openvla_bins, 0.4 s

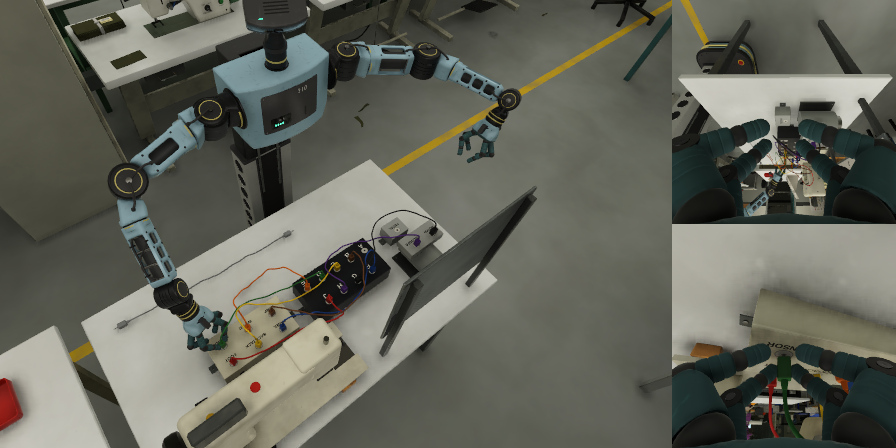R -348 343 1229, 38 73 57, 54 -68 50, 20, tips 19 -19 109, 19 18 108, -19 13 129, -19 -13 129. L 458 -238 1457, -44 73 53, 61 68 -42, 24, tips 19 20 109, 19 -20 109, -19 -21 131, -19 21 131. Base. Camera 1306, 6 -55 -83

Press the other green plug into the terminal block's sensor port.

128 130 130 128 128 128 47 128 128 128 128 128 128 128 128 128 128 128 128 128 128 128 128 128 128 53 128 128 128 128 128 128 128 128 128 128 128 128 128 128 128
